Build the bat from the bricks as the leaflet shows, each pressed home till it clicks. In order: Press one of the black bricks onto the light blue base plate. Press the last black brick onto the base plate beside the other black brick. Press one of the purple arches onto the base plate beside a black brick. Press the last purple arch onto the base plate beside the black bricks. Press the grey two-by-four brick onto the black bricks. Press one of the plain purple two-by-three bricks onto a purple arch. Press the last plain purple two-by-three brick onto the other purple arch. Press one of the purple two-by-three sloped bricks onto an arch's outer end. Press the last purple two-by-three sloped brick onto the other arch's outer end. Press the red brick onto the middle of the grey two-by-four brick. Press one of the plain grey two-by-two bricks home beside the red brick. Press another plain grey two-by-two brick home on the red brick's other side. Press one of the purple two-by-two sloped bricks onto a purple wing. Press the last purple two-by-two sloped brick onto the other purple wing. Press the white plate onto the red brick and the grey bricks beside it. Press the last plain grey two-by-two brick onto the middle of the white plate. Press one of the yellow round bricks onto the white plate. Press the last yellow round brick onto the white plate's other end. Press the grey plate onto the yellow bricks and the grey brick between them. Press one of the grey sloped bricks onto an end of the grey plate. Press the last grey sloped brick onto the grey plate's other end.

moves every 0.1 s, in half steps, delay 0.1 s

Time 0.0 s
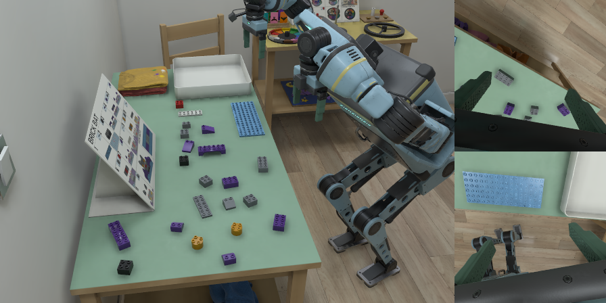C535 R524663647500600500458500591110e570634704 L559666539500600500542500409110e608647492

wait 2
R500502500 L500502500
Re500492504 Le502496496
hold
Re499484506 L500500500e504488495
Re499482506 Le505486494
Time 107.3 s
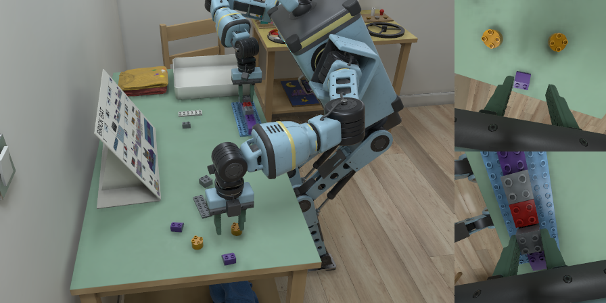C535 R517708634500600500401500488031e489627701 L498703449499600501597500525049e569639479

L492544476
L492528494497498501500
L496514500
hold
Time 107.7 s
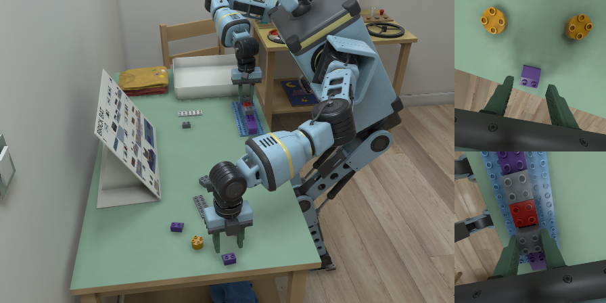C535 R517708634500600500401500488031e489627701 L497712444500600500597500526049e564641480

hold
L500500500
hold
L500506500
R500502496 L500522500
R499506493500502500500 L500536500
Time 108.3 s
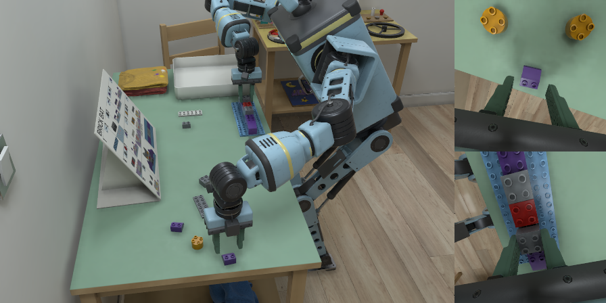C535 R517708634500600500401500488031e489627701 L497712444499600500597501526049e563641480

R499506493 L501538498500502500500
R499506497 L499532497
R501504498 L500522500
R500504500 L499512502
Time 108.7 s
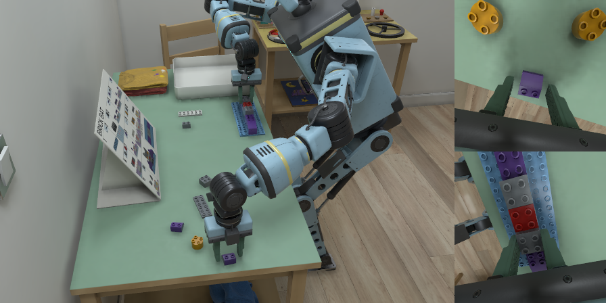C535 R517709633500600500401500489031e489628700 L497720444499600500597501525049e561644481

R500502500 L500506500
R500502500
hold
hold
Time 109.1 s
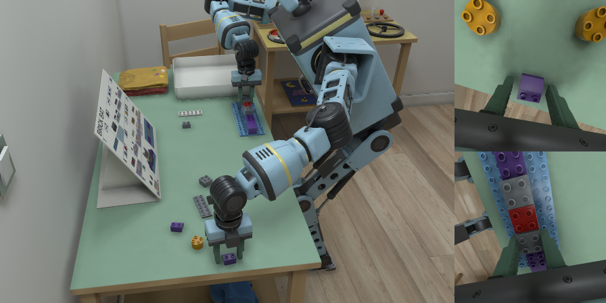C535 R517710633500600500401500489031e489628699 L497722444499600500597501525049e561644481

R500508500 L500500500500500500460
R500514500 L500500500500500500460
R500516500 L500500500500500500461
R501520498
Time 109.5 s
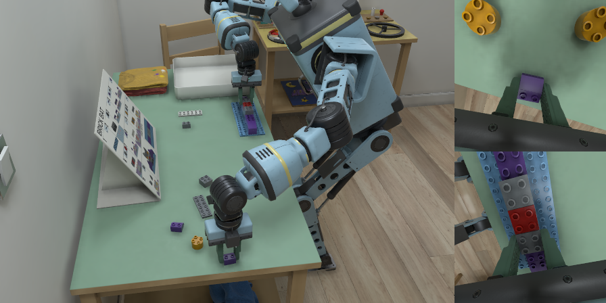C535 R517711633500600499401500489031e489629699 L497722444499600500597501525031e561644481

R501520498
hold
R500512500e499502497
R500504500e500494500 L498500499
R500502500
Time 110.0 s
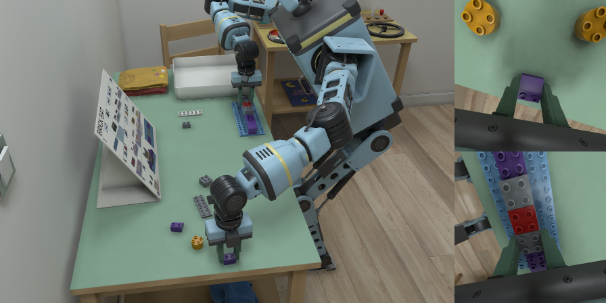C535 R517711633500600499401500489031e489629699 L497722444499600500597501525031e561644481

hold
hold
R500502500500500500518
hold
hold
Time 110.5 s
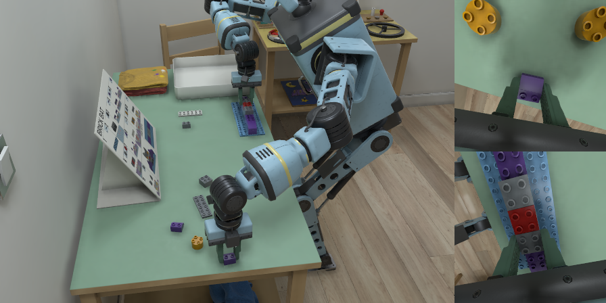C535 R517711633500600499401500489032e489628699 L497721444499600500597501525031e561644481

hold
R500486500 L500490500
R500462500 L500472500
R491448500500488500500 L501448512
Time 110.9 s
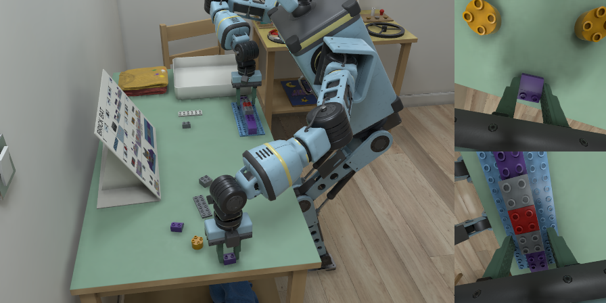C535 R517710633500600499401500489049e489628699 L497721444499600500597501525031e561644481

R475450501500468500500 L503426535
R448468501501452498500 L507432563500502500500
R418492504500440500500e505506531 L508462588
R397510505500432500500e501520530 L510486603501502498500
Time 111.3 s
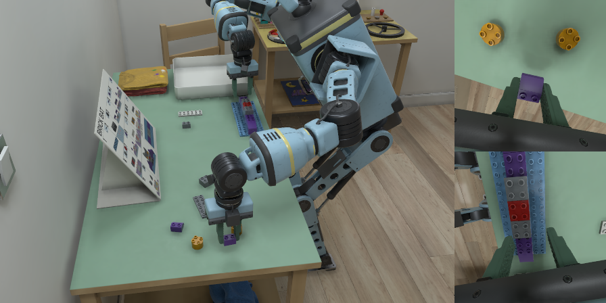C535 R511700633500600500405500468049e491623704 L498707451498600499597502525031e569641479

R390518506500428500500e498528517 L510494612
R390522506500426500500e496528507 L512496617503502499500
R386520505499426502500e496524500 L512496617503504499500
R386520505499426502500e493526492 L514496616
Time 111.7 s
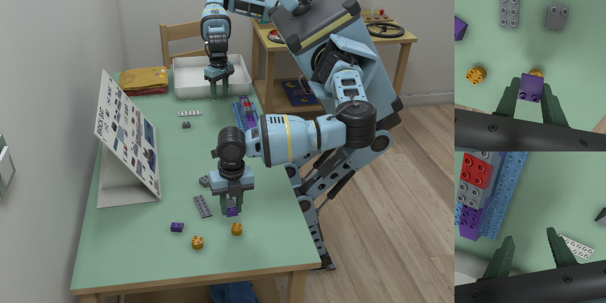C535 R488703634501600500434501425049e491628708 L500705474499600499597501523031e577641478

R394522504499424502500e492528485 L513494620
R407526503499420502500e492528480 L511494628502502501500
R432528502501428503500 L511494632
R464528500501448503500 L512496635501504498500
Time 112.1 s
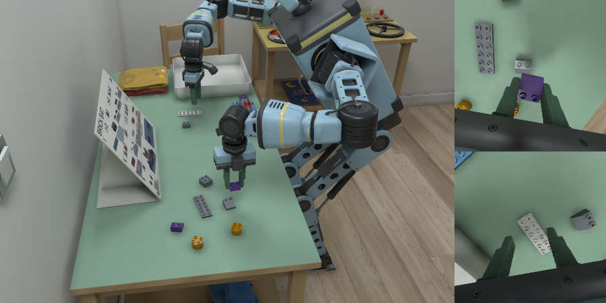C535 R465708635502600500485500401049e489634705 L502703500499600499598502522031e576640478

R489524499499468502500 L515498634
R498510499 L513494633503502499500e431478518
L513492633503502499500e420470523
L511492632e405468536
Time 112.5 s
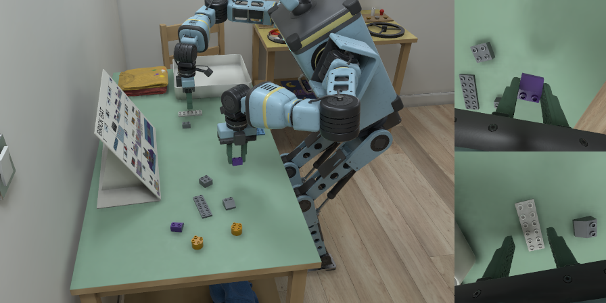C535 R460713635501600500511500401049e488638704 L505702532499600499598501520031e560635482

L510492634501504498500e395464546
L511496632e391468558
L511494632502502501500e391472573
L513494633502502501500e391476587
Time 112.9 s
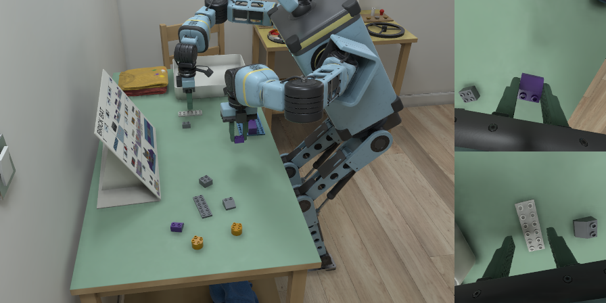C535 R460712635500600500511500401049e488638704 L507700557499600499598501518031e542629491

L513494633e395480600
L512494635503504499500e403480615
L513494633e416484621
L512490635e428486629
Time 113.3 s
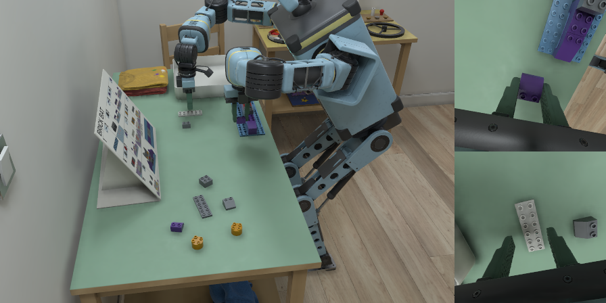C535 R460713635501600500511500401049e488638704 L510699586499600499599501516031e520624512

L513494633500502500500e439492633
L511496632500504500500e454496635
L512496630
L514494627502502501500
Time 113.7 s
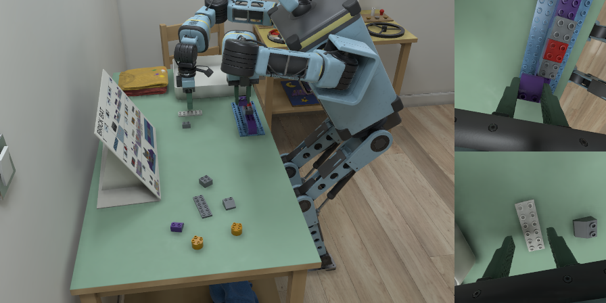C535 R460712635500600500511500401049e488638704 L512697615499600499599501514031e506622541

L512502617502502501500
L507514599502504501500
L504530569
L501544534
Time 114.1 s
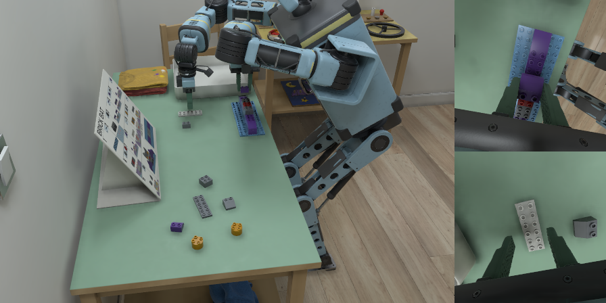C535 R460712635500600500511500401049e488638704 L515699642499600499599501512031e503626570

L499546511e498518517
Re500496500 L499534502
L498518499
L500506500
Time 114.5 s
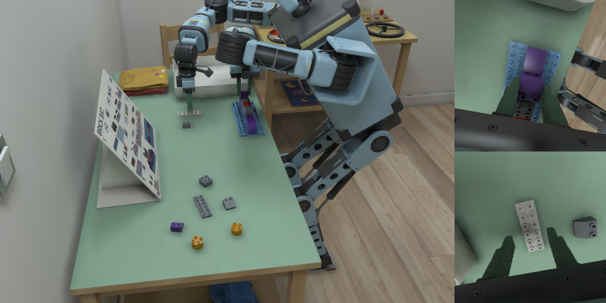C535 R460712635500600500511500401049e488638704 L515707644499600500599501512031e502629572

hold
hold
R500518500500498500500 L501504498
R499534497 L501508498
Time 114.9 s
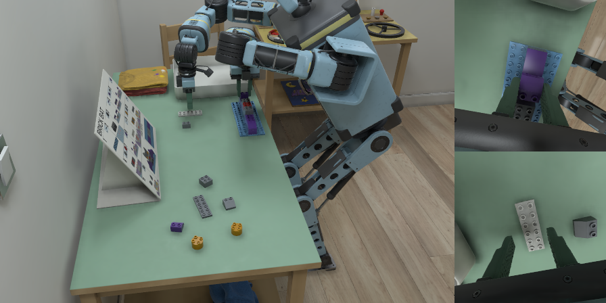C535 R460713635500600500511500401049e488638704 L515708644499600500599501512031e502629572

R499538497 L500508500
R497532496 L499508502
R498524499
R499516502 L500504500
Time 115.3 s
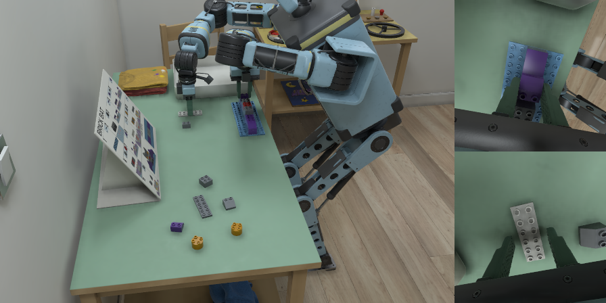C535 R460720634501600500512500401049e488642703 L515709644499600500599501512031e502630572

R499510502
R500508500 L500504500
hold
hold
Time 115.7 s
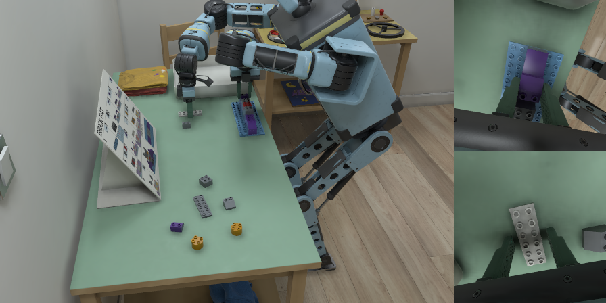C535 R460722634500600500512500401049e488644702 L515710644499600500599501512031e502630572

hold
R500498500500500500460 L500508500
R500500500500500500460 L500514500
R498500499500500500460 L500520500
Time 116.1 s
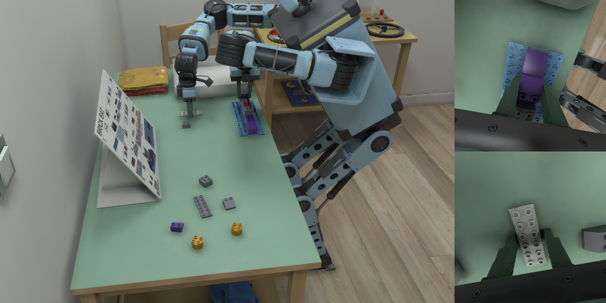C535 R460722634500600500512500401031e488644702 L515710644499600500599501512031e502630573

L500522500
L500522500
hold
L500514500
L500506500
L500504500
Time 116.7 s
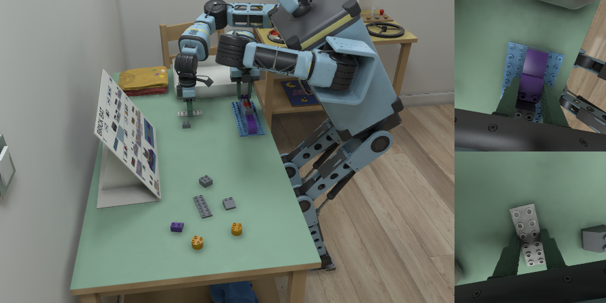C535 R460722634500600500512500401031e488644702 L515710644499600500599501512031e502631573

hold
hold
L500504500500500500518
hold
hold
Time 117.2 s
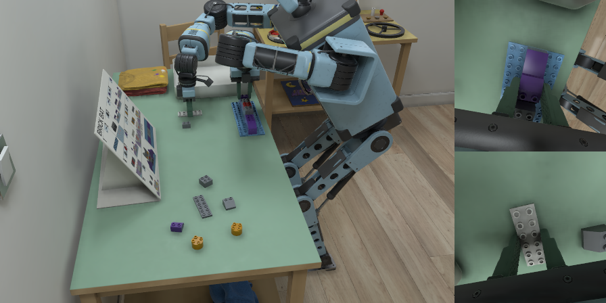C535 R460722634500600500512500401031e488644702 L515710644499600500599501512033e502631573

hold
L500486500
L500462500
R502496501e501490498 L497448492500492500500
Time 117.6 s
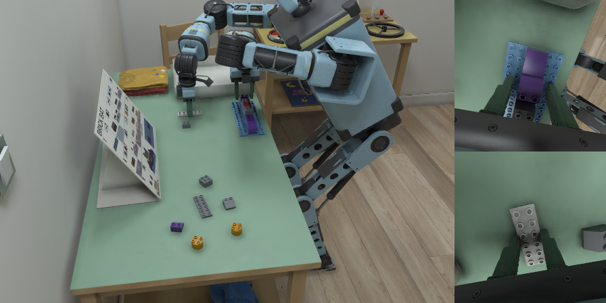C535 R460722634500600500512500401031e488644702 L515709644499600500599501512049e502629572

R502488501 L492452476500480500500
R500472500500514500500 L482468446500466500500
R502458501501540498500 L471488410501454498500
R511442501500564500500 L463500388501448498500
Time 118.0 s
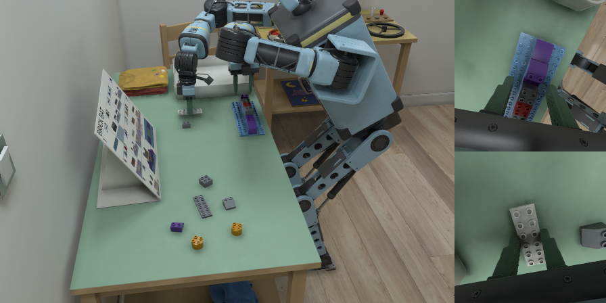C535 R460719635500600500508500400031e488641703 L513700639499600500597502526049e503624565

R531434504500584500500e508452520 L462504381500448500500
R546436507500594500500e509448522 L464504387498448499500
R555446511501600498500e513454524 L463504388498448499500
R556460512501602498500 L463508384498448499500
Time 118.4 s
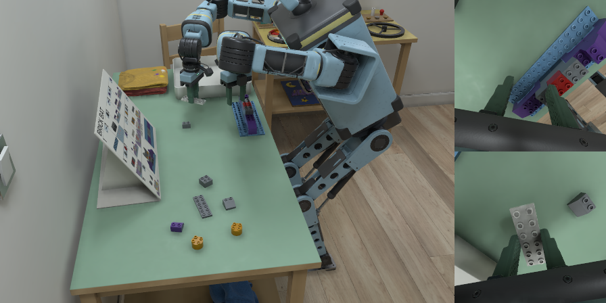C535 R466706635500600499451499413031e490632707 L505700614499600500579501561049e506622540

R547462508500602500500 L461506380499448502500e547496399
R539474506501594498500 L462510377500446500500
R527484504499570497500 L462508381500446500500
R514490503499544497500 L462508381498446499500
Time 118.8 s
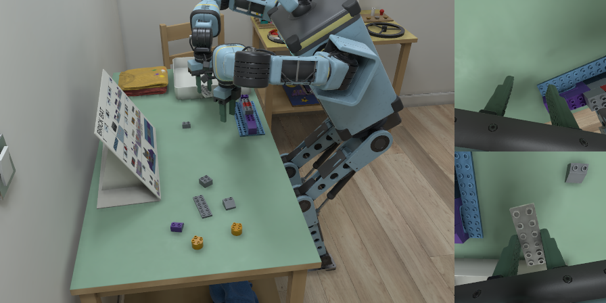C535 R477698638500600500405500468031e492625711 L497702588499600500549500587049e516623517

R504496502500520500500 L461506380498446499500e559510429
L463506380498446499500e560510436
R500500500500500500500 L464508378499446502500e558514446
L463508380499448502500e554516453
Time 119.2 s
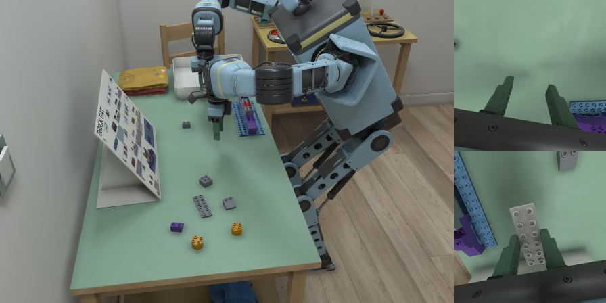C535 R478697638500600499401500488031e492624712 L489703562500600500510500599049e529626501

L461506380500446500500e547512463
L461508380498446499500
L461506380498446499500
L463506380500446500500
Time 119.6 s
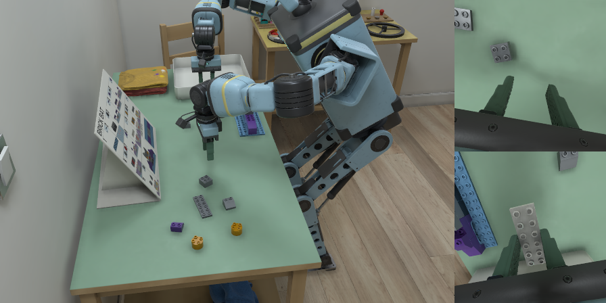C535 R478697638500600499401500488031e493625712 L481705536500600500470500595049e540629492

L462506381499446502500
L461508380497446501500e504506497
L461506380497448501500
L460506382499448502500
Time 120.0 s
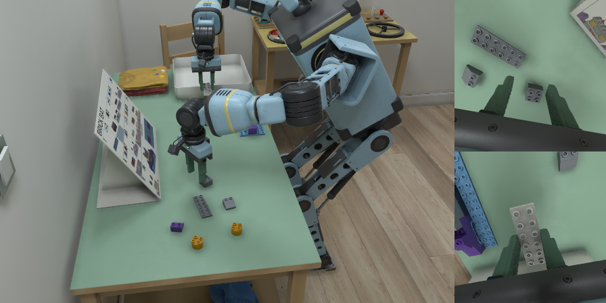C535 R478697638500600499401500488031e492625712 L473707509501600500434501575049e544632489

L461508383500446500500
L462508390500446500500
L465508407497446501500
L474512431497452501500
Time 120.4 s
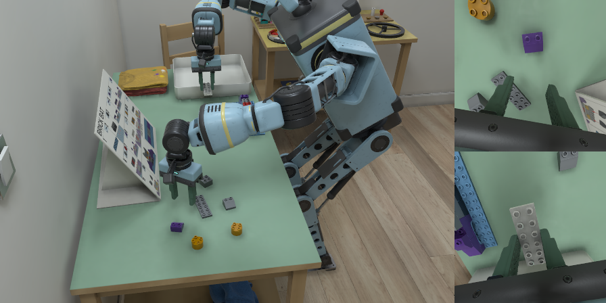C535 R478697638500600499401500488031e492625712 L465708484501600501410501543049e539636491

L484516461499464502500
L492518485499478502500
L495512496
L497504501498498499500
